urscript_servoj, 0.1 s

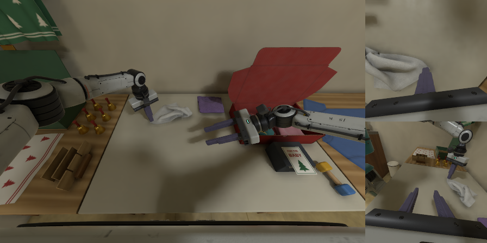R joints 81 62 -107 103 -26 41 -96, 422 -106 132, 1 88 -47, 100 -1 0, 51. L joints 84 19 -106 51 98 -70 -111, 607 180 27, 2 -3 -100, -61 79 -4, 0. Torso joints 346. Base. Head 0 50. Camera 147 0 551, 64 0 -77, 0 -100 0
servoj([1.4064, 1.0870, -1.8739, 1.7906, -0.4561, 0.7241, -1.6687]) # right
rq_move(153) # right
servoj([1.4657, 0.3305, -1.8497, 0.8892, 1.7123, -1.2288, -1.9368]) # left
rq_move(255) # left
set_torso([0.346])
set_base([0.000, 0.000, 0.0000])
set_head([-0.0015, 0.8715])

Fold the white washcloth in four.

servoj([1.4827, 0.3660, -1.8423, 0.9445, 1.7078, -1.2252, -1.9198]) # left
rq_move(207) # left
set_base([0.000, 0.000, -0.0001])
set_head([-0.0020, 0.8700])
